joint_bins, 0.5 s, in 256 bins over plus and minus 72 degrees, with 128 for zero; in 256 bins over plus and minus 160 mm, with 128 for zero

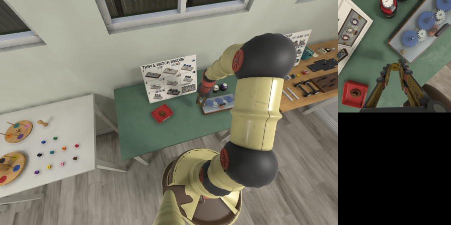R joints 10 8 37 100 0 35 -153, 517 -86 105, 0 0 -100, -60 -80 0, 23. Torso joints 254. Base. Camera 40 185 886, 47 -5 -88, -9 -100 0

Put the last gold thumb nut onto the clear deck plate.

135 132 126 123 128 130 121 34 128 128 128 128
